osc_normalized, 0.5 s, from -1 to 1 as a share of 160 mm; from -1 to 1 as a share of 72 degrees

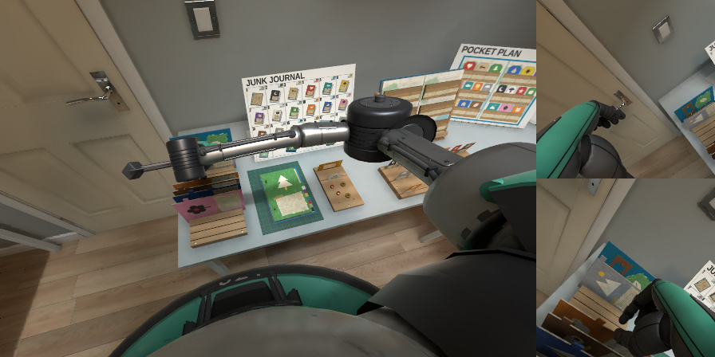R 436 79 138, 7 0 -100, 100 0 7, 0, tips 15 36 125, 16 58 125, 7 43 74, -10 40 66, -21 39 59. L 407 274 507, 0 0 -100, -100 0 0, 96, tips 15 12 123, 21 -106 124, 4 -106 125, -13 -107 122, -28 -104 102. Base. Head -14 54. Camera 83 -18 577, 54 -14 -83, -25 -97 1

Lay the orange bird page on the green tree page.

[-0.018, 0.000, -0.175, 0.000, 0.000, 0.000, 1.00, 0.000, 0.000, 0.000, 0.000, 0.000, 0.000, 0.000, 0.000, 0.000, 0.000, 0.000, 0.000, 0.000, 0.000, 0.000, 0.000, 0.000, 0.000, 0.000, 0.000, 0.000, -1.00, 0.000, 0.000, 0.000, 0.000, 0.000, 0.000, 0.000, 0.000, 0.000, 0.000, 0.000, 0.000, 0.000, 0.000, 0.000, 0.000, 0.000, 0.000, 0.000, 0.000]
